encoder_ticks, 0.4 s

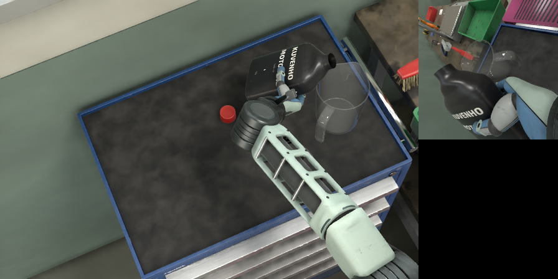R joints 110 9 28 94 122 -61 36, 165 -716 165, -44 -89 -15, -47 37 -80, 51, tips 12 9 105, 17 72 105, 3 72 105, -11 72 102, -23 71 91. Camera 560 -18 1521, -11 -42 -90, -92 40 -7
3294,2153,2371,3112,3431,1359,2461,51,12,9,105,17,72,105,3,72,105,-11,72,102,-23,71,91

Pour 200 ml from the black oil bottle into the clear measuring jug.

3287,2150,2363,3111,3433,1396,2577,36,17,46,94,17,52,102,3,60,103,-10,66,102,-24,67,92
